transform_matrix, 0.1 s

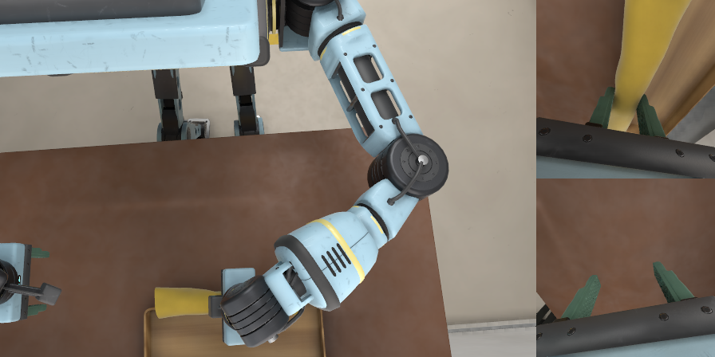R 523 -236 121, 0 0 -100, 100 -1 0, 77. L 575 79 79, -1 -26 -97, 100 -1 0, 32. Base. Camera 527 155 893, -20 1 -98, 5 100 0
right matrix: 0.006 1.000 0.001 0.523 1.000 -0.006 -0.004 -0.236 -0.004 0.001 -1.000 0.121; gripper: 0.077
left matrix: 0.006 1.000 -0.005 0.575 0.966 -0.007 -0.259 0.079 -0.259 -0.004 -0.966 0.079; gripper: 0.032
base: 0.000 0.000 0.000

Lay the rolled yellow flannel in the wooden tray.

right matrix: 0.006 1.000 0.001 0.522 1.000 -0.006 -0.004 -0.236 -0.004 0.001 -1.000 0.121
left matrix: 0.005 1.000 -0.001 0.612 0.966 -0.005 -0.259 0.088 -0.259 0.001 -0.966 0.078; gripper: 0.022
